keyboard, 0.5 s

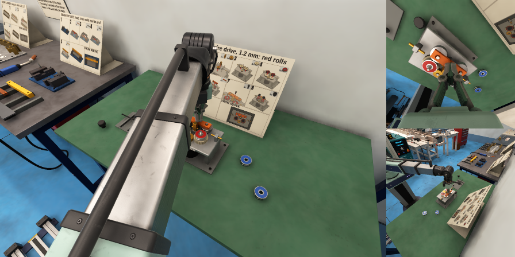R 9 406 442, 0 100 0, 98 0 18, 0. Base. Camera 546, -2 72 69, 100 2 0

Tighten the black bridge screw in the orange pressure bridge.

> r6 w5 e2
